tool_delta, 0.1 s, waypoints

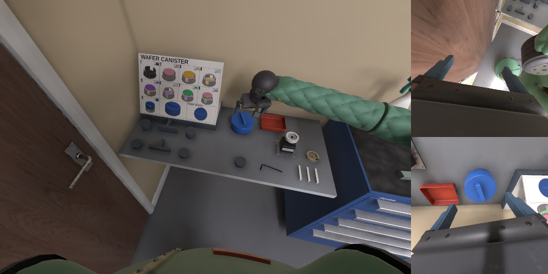R 200 580 601, -2 95 31, -100 -1 -5, 110. L -453 50 -158, -20 86 46, 98 22 3, 110. Base. Head -2 52. Camera 1594, 0 79 62, 100 0 0

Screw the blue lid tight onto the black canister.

R523500459499477500500 L500500501 B500500500 E503499
